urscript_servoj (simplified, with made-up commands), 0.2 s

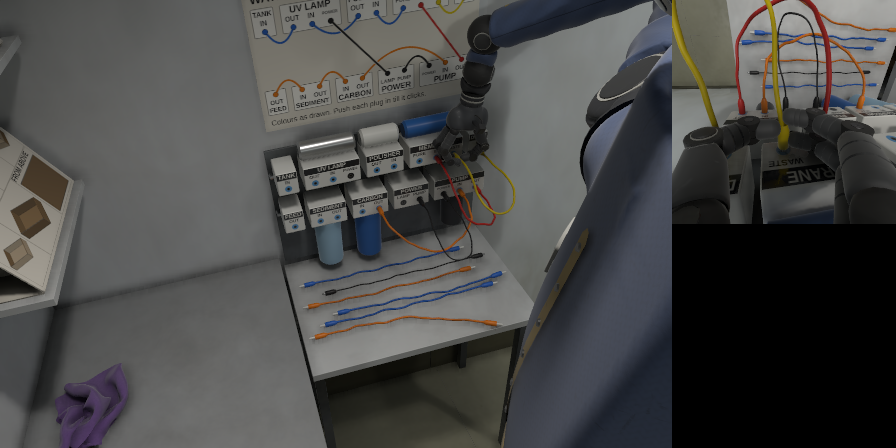R joints 50 101 -74 99 -57 7 55, 459 -838 1059, 14 7 -99, 80 57 16, 3, tips 0 -15 157, 15 7 160, -15 15 160. Torso joints 932. Base. Camera 152 473 1883, 38 -70 -61, -91 -41 -9
servoj([0.8676, 1.7681, -1.2939, 1.7320, -0.9937, 0.1198, 0.9622])
rq_move(250)
set_thumb([0.000, -0.015, 0.157])
set_index([0.015, 0.007, 0.160])
set_middle([-0.015, 0.015, 0.160])
set_torso([0.932])
set_base([0.000, 0.000, 0.0000])

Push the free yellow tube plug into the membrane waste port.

servoj([0.8688, 1.7660, -1.2884, 1.7276, -1.0024, 0.1249, 0.9599])
rq_move(255)
set_thumb([0.000, -0.002, 0.150])
set_index([0.015, -0.005, 0.152])
set_middle([-0.015, 0.002, 0.154])
set_base([0.000, 0.000, -0.0001])
